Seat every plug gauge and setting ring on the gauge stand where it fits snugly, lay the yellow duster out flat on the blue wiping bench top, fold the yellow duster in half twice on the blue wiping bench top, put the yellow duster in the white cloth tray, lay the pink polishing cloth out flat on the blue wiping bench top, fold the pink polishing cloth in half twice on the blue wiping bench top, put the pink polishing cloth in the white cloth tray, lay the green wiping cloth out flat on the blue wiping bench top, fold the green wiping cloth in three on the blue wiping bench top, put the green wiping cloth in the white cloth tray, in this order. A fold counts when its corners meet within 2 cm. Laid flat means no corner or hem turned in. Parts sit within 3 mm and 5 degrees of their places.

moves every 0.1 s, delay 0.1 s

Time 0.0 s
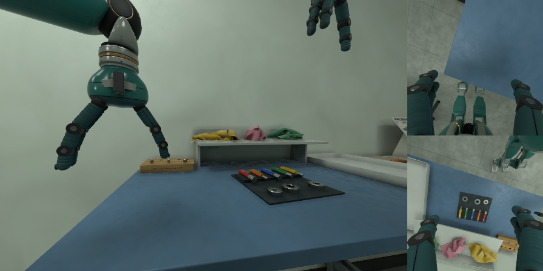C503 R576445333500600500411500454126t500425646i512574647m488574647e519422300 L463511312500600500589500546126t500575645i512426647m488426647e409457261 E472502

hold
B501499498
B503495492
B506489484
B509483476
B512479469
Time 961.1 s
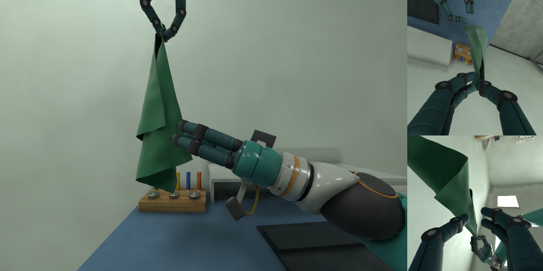C499 R491498309412464532472484405020t500481645i512518647m488518646e585550238 L477440325485591538405498469000t500505645i512495648m488496647e430419264 E500500

R491498504502500505500
R491498505502500505500
R491496505502499506500
R491496506501500506500
R490497506501500505500
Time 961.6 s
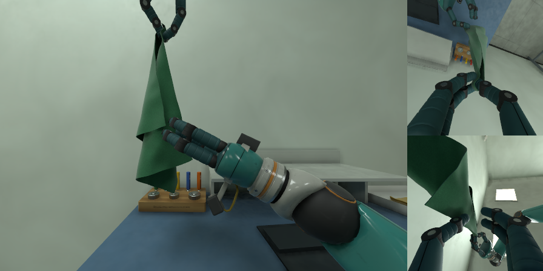C499 R486496312416454530474485405020t500481645i512518647m488518646e572555237 L477440325485591538405498469000t500505645i512495648m488496647e430419264 E500500

R492498504501500504500
R494498502501500504500
R497499501501500502500
hold
hold
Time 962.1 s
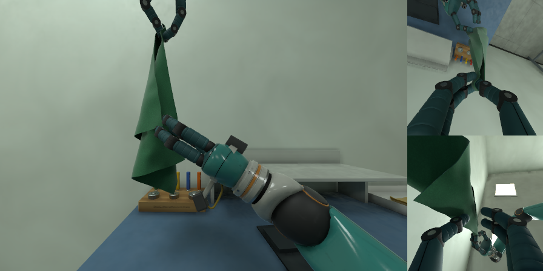C499 R484495313419449529475485404020t500481645i512518647m488518646e565556237 L477440325485591538405498469000t500505645i512495648m488496647e430419264 E500500

hold
hold
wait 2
R497499501
R494498502
R492497502
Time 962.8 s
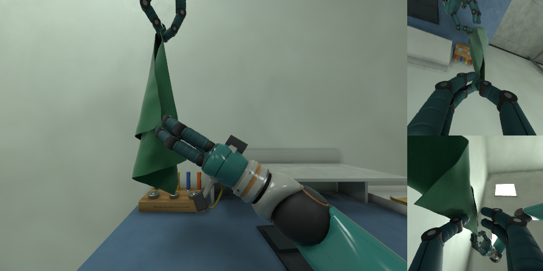C499 R483495313419450529475485404020t500481645i512518647m488518646e565555237 L477440325485591538405498469000t500505645i512495648m488496647e430419264 E500500

R492497502
R492497503
R492496503e498497506
R492496503
R492497503
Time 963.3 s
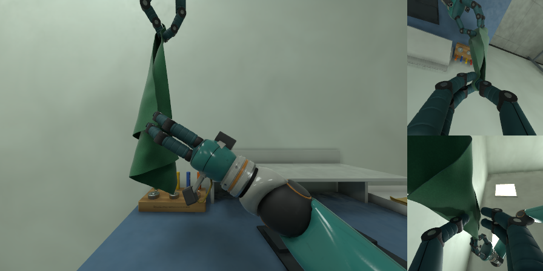C499 R478493315419450529475485404020t500481645i512518647m488518646e562554241 L476440325485591538405498468000t500505645i512495648m488496647e430419264 E500500

R491497502
R491496502
R493496502
R495498502
R498499501
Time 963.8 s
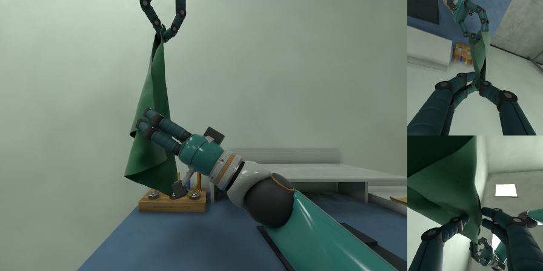C499 R474492316419450529475485404020t500481645i512518647m488518646e560553243 L476441325485591538405498469000t500505645i512495648m488496647e430419264 E500500

hold
hold
hold
hold
hold
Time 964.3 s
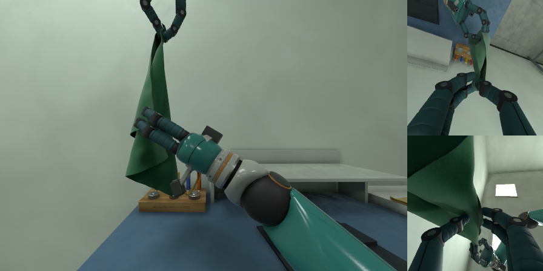C499 R474491316419450529475485404020t500481645i512518647m488518646e560553243 L477441325485591538405498469000t500505645i512495648m488496647e430419264 E500500

hold
hold
hold
hold
hold
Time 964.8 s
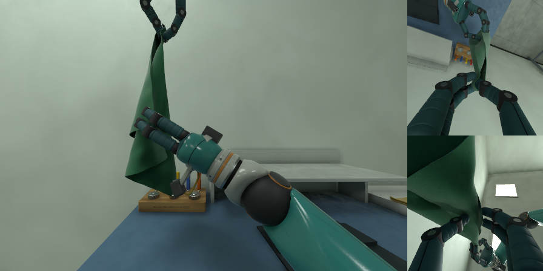C499 R474491316419450529475485404020t500481645i512518647m488518646e560553243 L477441325485591538405498469000t500505645i512495648m488496647e430419264 E500500

R499499499t500504500i500495500m500496500
R498497499
R499498499t500505500i500494500m500496500
Rt500505500i500494500m500496500
Rt500504500i500494500m500496500
Rt500505500i500494499m500496500
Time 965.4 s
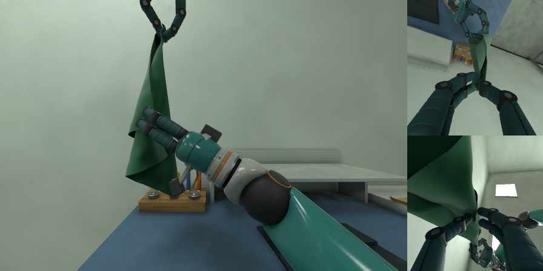C499 R474491316419450529475485404008t500487645i512511647m488513646e560553243 L477441325485591538405498469000t500505645i512495648m488496647e430419264 E500500

Rt500505500i500494499m500496500
Ri500495500m500496500
Rt500505500i500495500m500496500
Rt500505500i500495500m500495500
Rt500506499i500494499m500495500
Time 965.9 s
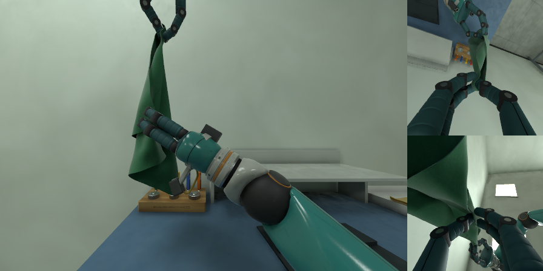C499 R474491316419450529475485404000t500491646i512507648m488508647e560553243 L477441325485591538405498469000t500505645i512495648m488496647e430419264 E500500

Rt500502499m500494500
Ri500496498m500493499
Rt500507497i500494497m500496498
Rt500514494i500490495m500492495
Rt500519491i500485493m500489493
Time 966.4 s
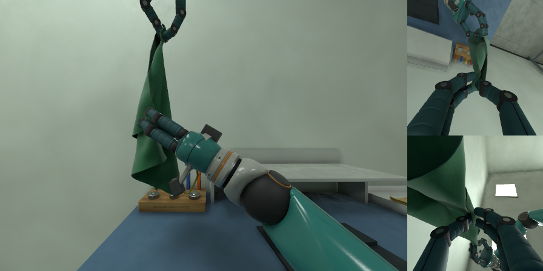C499 R474491316419450529475485404000t500491647i512506648m488506648e560553243 L477441325485591538405498469000t500505645i512495648m488496647e430419264 E500500

Rt500520490i500484492m500487493
hold
Rm500487494
hold
hold
